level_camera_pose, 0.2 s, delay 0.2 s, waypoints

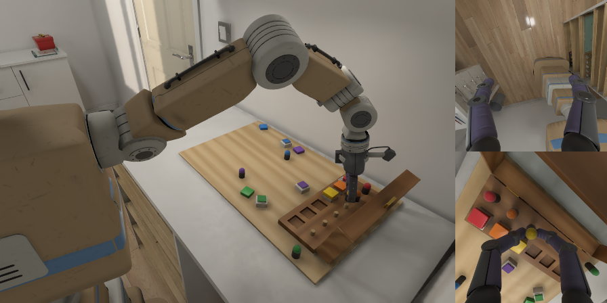R 318 501 510, 16 99 -5, -28 -1 -96, 14, tips 0 -15 145, 0 15 146. L -863 327 613, 0 100 0, 92 0 40, 126, tips 0 75 146, 0 -74 147. Base. Camera 577, -1 58 82, 100 1 0
R579625377516599495472499404014t500500500i500500500 L284582403500600500592500540126t500500500i500500500 B500500500

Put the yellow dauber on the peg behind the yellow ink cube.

R579626377517598495473500404000t500514494i500479491 B500500501
